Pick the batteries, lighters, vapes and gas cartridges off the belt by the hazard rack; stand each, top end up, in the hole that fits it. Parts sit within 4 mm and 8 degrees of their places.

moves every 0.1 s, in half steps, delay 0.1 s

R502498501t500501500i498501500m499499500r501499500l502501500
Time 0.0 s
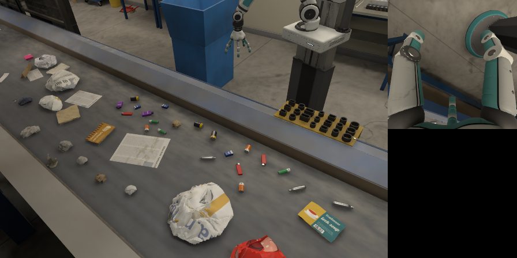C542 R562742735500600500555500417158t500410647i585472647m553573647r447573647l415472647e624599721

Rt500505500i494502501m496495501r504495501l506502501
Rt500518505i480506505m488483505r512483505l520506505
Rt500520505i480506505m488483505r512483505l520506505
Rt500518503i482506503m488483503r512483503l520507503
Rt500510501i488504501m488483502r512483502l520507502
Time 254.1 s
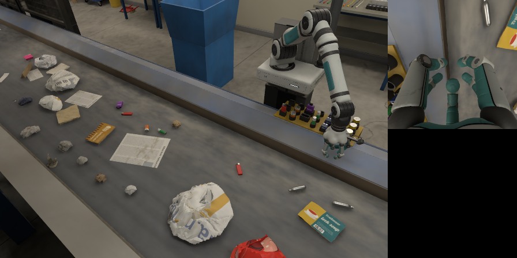C542 R643753477507600497400508506039t500469647i529490647m518524647r513483593l471490647e627628560

R416540457488450483500
R413540458490450482500
R406544460491448481500
R402546460492448479500
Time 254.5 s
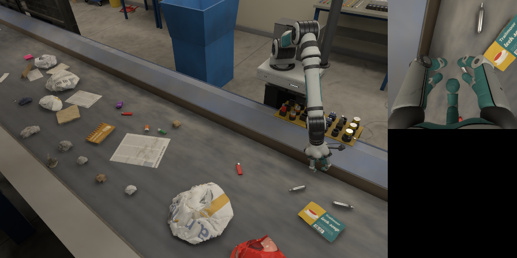C542 R627761468520598494405518473039t500469647i529490647m518524647r513483593l471490647e615637552

R400544463495448478500
R405542468497450479500
R423534476497460483500
R443524485499472488500
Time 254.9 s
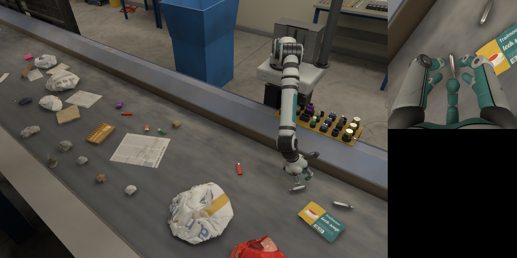C542 R606771460537593502427530439039t500469647i529490647m518524647r513483593l471490647e599656542

R464514492501482494500
R477510496499488497500
hold
R497498503
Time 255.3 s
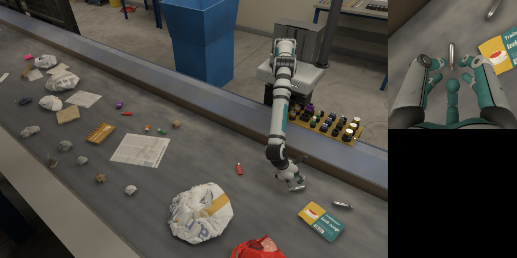C542 R597776457542591508440534428039t500469647i529490647m518524647r513483593l471490647e593670539

hold
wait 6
Rm497497500l504501500
hold
Rl503501500
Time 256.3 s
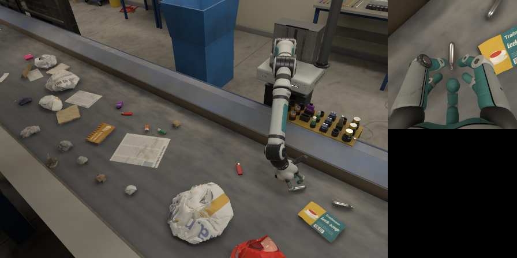C542 R597776457541591508440534428038t500469647i529490647m518524647r513483593l472491647e593670539

hold
hold
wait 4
R516514507
R532534512
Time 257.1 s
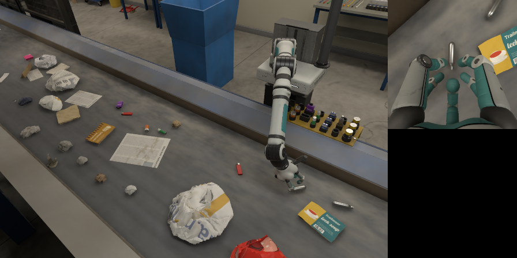C542 R597776457541591508440534428036t500469647i529490647m515521647r513483593l475492647e593670539

R538550513
R533554510500500500500
R521548507
R506536505
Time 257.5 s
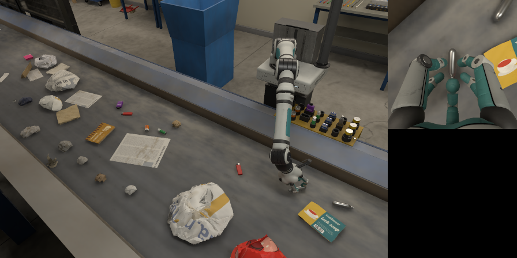C542 R604786459541591509440534428036t500469647i529490647m515521647r513483593l475492647e596674538

R498524504
R499514502
R499504502
hold
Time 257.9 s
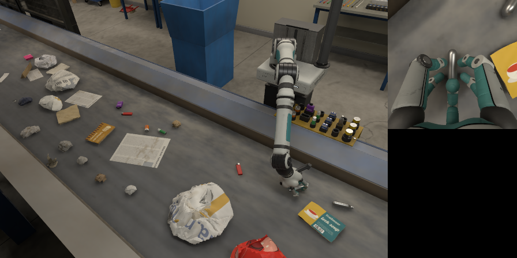C542 R605792459542591509440534428036t500469647i529490647m515521647r513483593l475492647e596679537

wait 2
Rm498498500l502501500
hold
Rl502501500
Rm499498500l503501500
Rm499498500
Rm499498500l503501500
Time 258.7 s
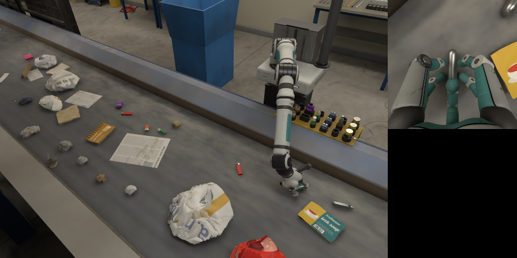C542 R605792459541591508440534428034t500469647i529490647m513519647r513483593l478493647e596679537

Rm499498500
Rm499498500l503501500
Rm498498500
Rm498498500l503501500
Rm498498500
Rm499498500l503501500
Rm499498500
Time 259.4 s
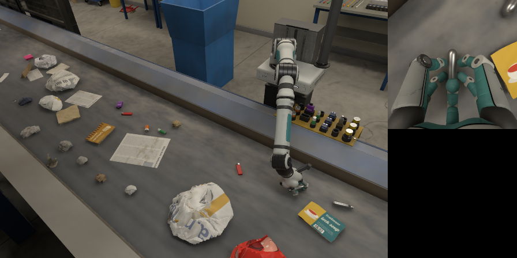C542 R605792459541591508440534428031t500469647i529490647m511516647r513483593l482494647e596679537

Rm499498500
hold
hold
Rm498498500l502501500
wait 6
R501502503
R501504503
R505492504499500502500
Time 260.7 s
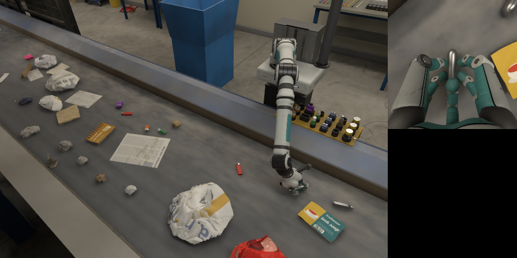C542 R605793459541591508440534428030t500469647i529490647m511514649r513483593l483494648e596679537

R508474506498500505500
R517462506499500508500
R525456507498500510500
R533460509498500510500
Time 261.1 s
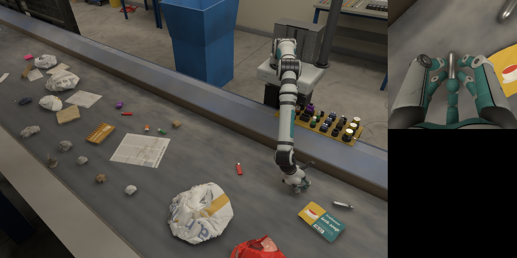C542 R608788460538592507438531428031t500470647i529490647m511514649r513483593l483494648e598673538

R535466509498500510500
R533478510499500508500
R526480510499500506500
R515466505
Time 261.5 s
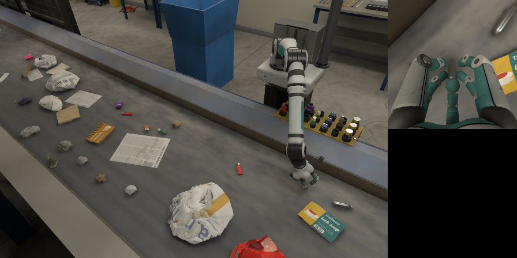C542 R614782461531595506436525427031t500469647i529490647m511515649r513483593l483494648e604663539

R505448502
R498428504
R498418504
R500426504
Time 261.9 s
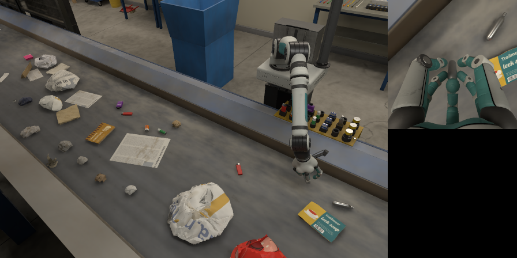C542 R616770461530595506436525427031t500469647i529490647m511515649r513483593l483494648e606655542

R501444503
R499468502
R499488502
hold
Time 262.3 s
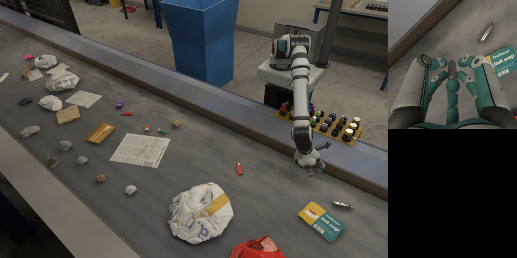C542 R616760461530595506436525427031t500470647i529490647m511515649r513483593l483494648e606648545

hold
R511480514500498500500
R523464526499498502500
R541450541498496505500
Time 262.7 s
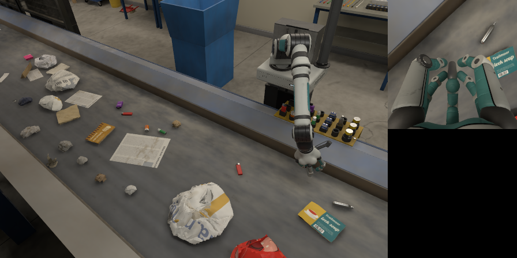C542 R617759462530595506437525427031t500470647i529490647m511515649r513483593l483494648e607647546

R554442555499492508500
R566434567498492510500
R574432575497492512500
R576434580499490513500
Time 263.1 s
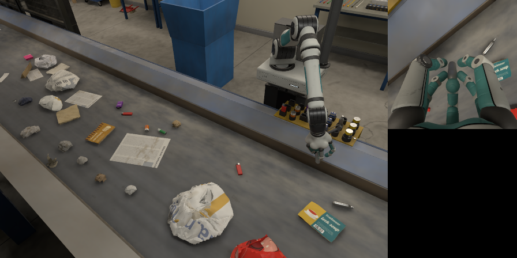C542 R630746475524597505439519423031t500469647i529490647m511515649r513483593l483494648e614632556

R575434582500490511500
R574436584498490510500
R573436586497490512500
R572438588497488512500
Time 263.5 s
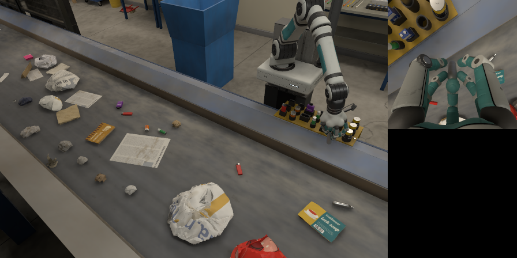C542 R646732492515599504443512418031t500469647i529490647m511515649r513483593l483494648e622617573

R572440588497488512500
R574444589497490512500
R572448592497490512500
R573460595495490511500
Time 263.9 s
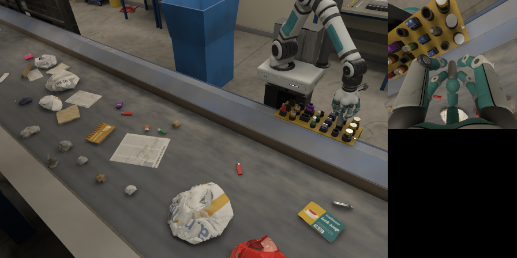C542 R662720511505600502449504414031t500469647i529490647m511515649r513483593l483494648e626608591

R573474597495488511500
R565502589495490511500
R555528578496492509500
R543550561498492505500
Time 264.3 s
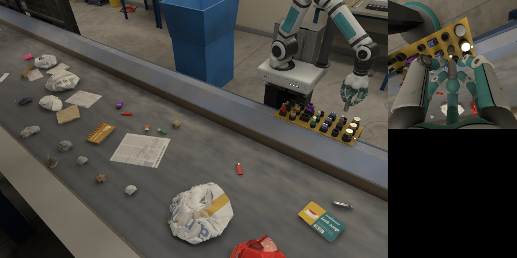C542 R677718531496600497456495410031t500469647i529490647m511515649r513483593l483494648e628604604

R531562547498494504500
R522566534499496502500
R516562527499498502500
R508546517
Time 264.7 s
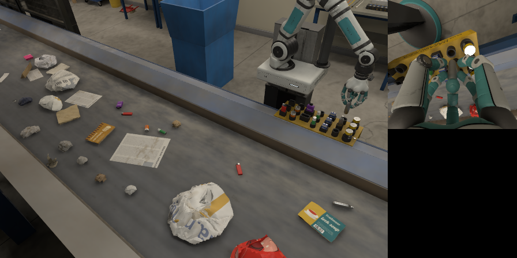C542 R683731540493600495460493409031t500470647i529490647m511515649r513483593l483494648e633605603

R501528507
R497512501
R497502501
hold
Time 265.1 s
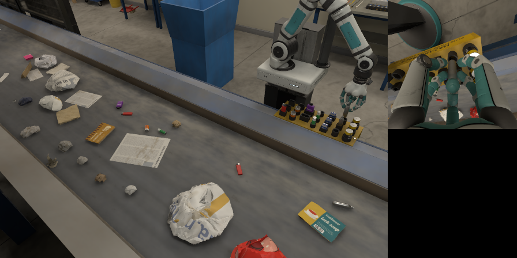C542 R684737541492600495460492409031t500469647i529490647m511515649r513483593l483494648e637607600

hold
hold
hold
R496498498
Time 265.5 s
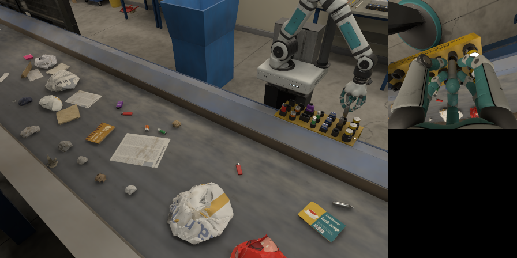C542 R684737541493600495460492409031t500469647i529490647m511515649r513483593l483494648e637607600

hold
hold
hold
hold
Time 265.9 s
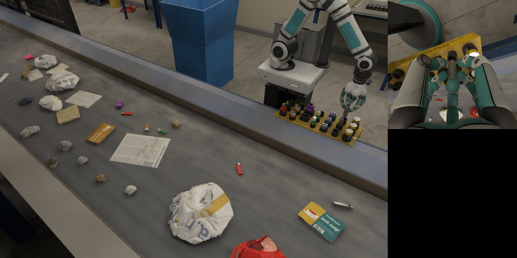C542 R684737541493600495460492409031t500469647i529490647m511515649r513483593l483494648e636607600

hold
hold
hold
hold
R497506501
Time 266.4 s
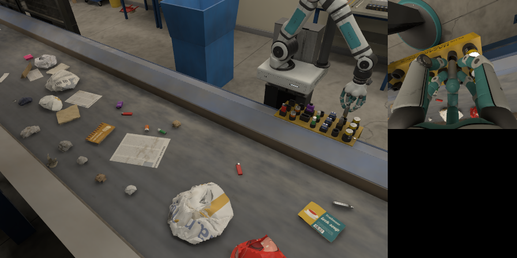C542 R684737541493600495460492409031t500469647i529490647m511515649r513483593l483494648e636607600

R500510500501498498500
R500510500
R497506501
R497506503
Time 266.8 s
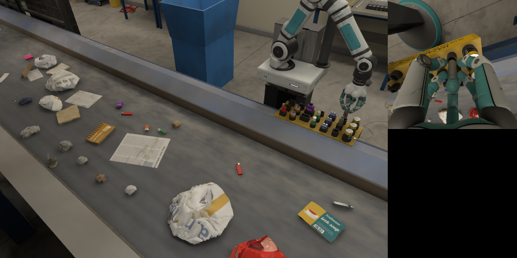C542 R684739540493600495461493408031t500469647i529490647m511515649r513483593l483494648e637607599

R497510501
R497518501
R497522501
R499524502
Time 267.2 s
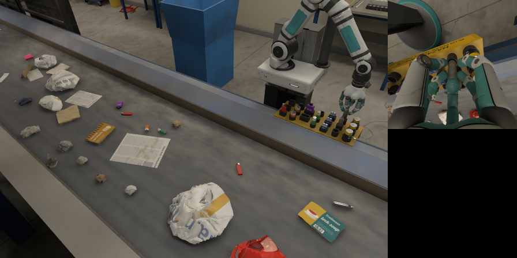C542 R684742541493600495461493408031t500469647i529490647m511515649r513483593l483494648e638608598

R499524502
R499516502
R497510501
hold
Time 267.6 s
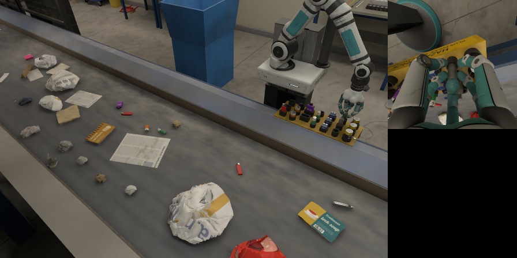C542 R684747541493600495461493408031t500469647i529490647m511515649r513483593l483494648e641609595

hold
hold
Rm504506501l494498500
Rm504505500
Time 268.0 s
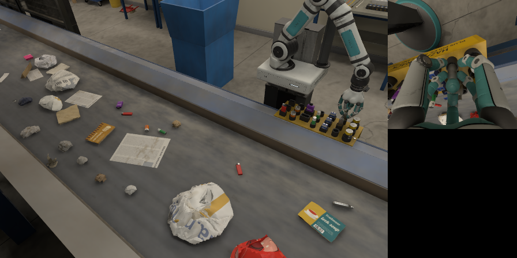C542 R684747540493600495461493408031t500469647i529490647m511515649r513483593l482494648e641610595

Rm504505500l494498500
Rm502503499l495499500
Rm501502499l497499499
Rm500501499l499500499
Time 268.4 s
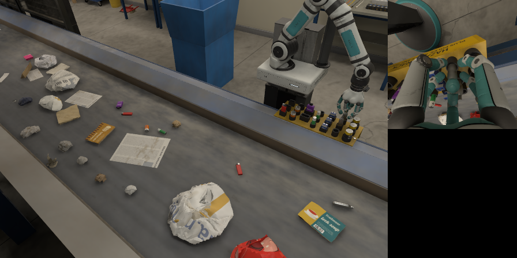C542 R684747540493600495461493408035t500469647i529490647m515520649r513483593l476492648e641610595

Rm500501499
Rm500501499
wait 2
R499474502
R497450501
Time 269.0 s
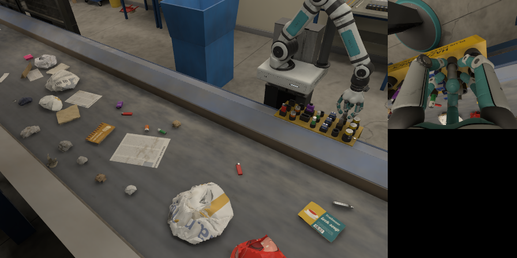C542 R684747540493600495461493408036t500469647i529490647m515521647r513483593l475492647e641610595

R495436502500502500500
R491436500501504498500
R478450495503508497500
R459470488504516495500
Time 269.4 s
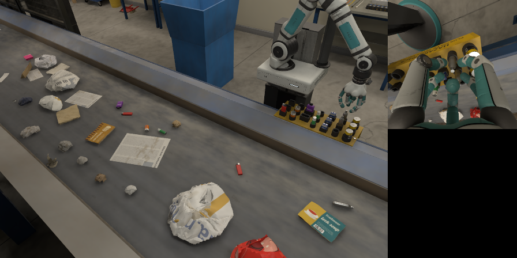C542 R684735541494600495460493409036t500469647i529490647m515521647r513483593l475492647e635606601

R427490476505530489500
R396502468506542483500
R380510465505548478500
R376516468506548476500
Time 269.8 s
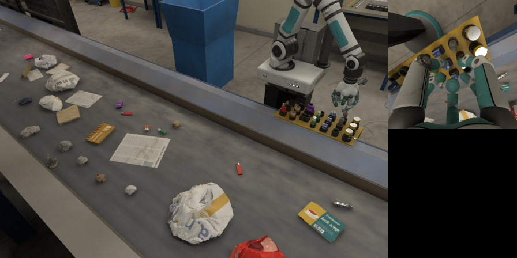C542 R672731537500600499445499417036t500469647i529490647m515521647r513483593l475492647e627604603

R379522471504548477500
R381526472501548478500
R381532477498548479500
R380536479496546480500
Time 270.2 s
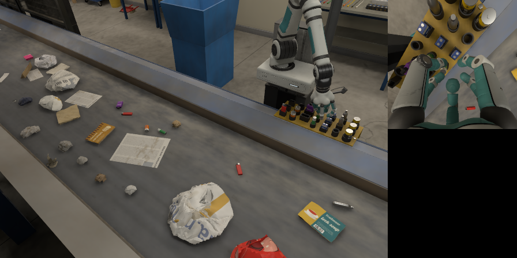C542 R643736529520598499418516446036t500469647i529490647m515521647r513483593l475492647e619604601

R380540479494546480500
R379546480491546481500
R380550483489546482500
R381550486489546482500
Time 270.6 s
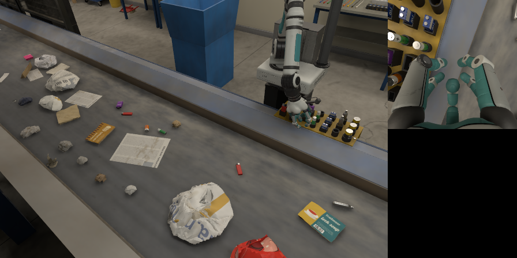C542 R618745523534593486408530476036t500469647i529490647m515521647r513483593l475492647e609606594

R382550488488546483500
R382550488485546484500
R383550491484544486500
R382550493483544488500
